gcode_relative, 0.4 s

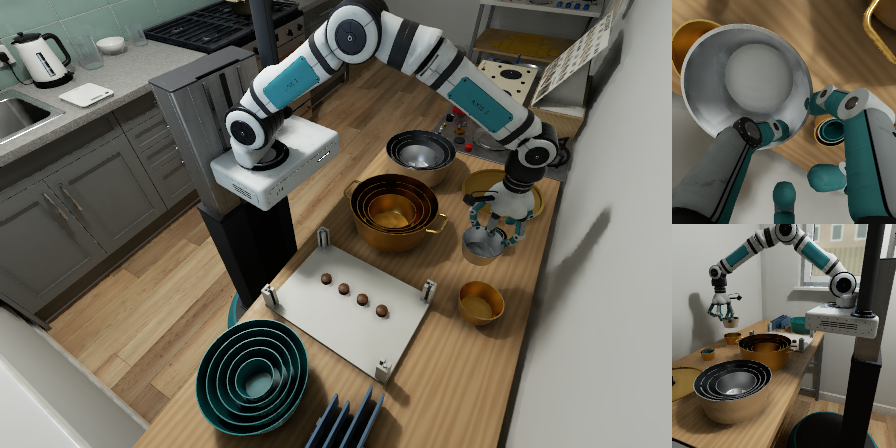R 660 196 189, -1 -1 -100, 16 99 -1, 25, tips 0 -7 146, 38 -9 148, 16 22 108, -16 22 108, -37 -9 149. Base. Camera 706 -472 835, -43 52 -74, 79 61 -3

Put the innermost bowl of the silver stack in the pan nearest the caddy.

G91 G1 X51.0 Y-52.3 Z-37.9 A-1.1 B-0.1 C0.0 S24.6
